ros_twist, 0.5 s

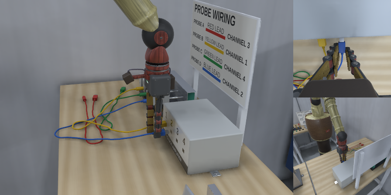R 702 -205 69, 0 0 -100, -22 -98 0, 17. Camera 324 -892 515, 41 82 -40, 89 -45 0

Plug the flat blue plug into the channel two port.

twist: {linear: {x: 0.020, y: -0.004, z: -0.001}, angular: {x: 0.00, y: 0.00, z: 0.00}}
gripper: {position: 0.000}
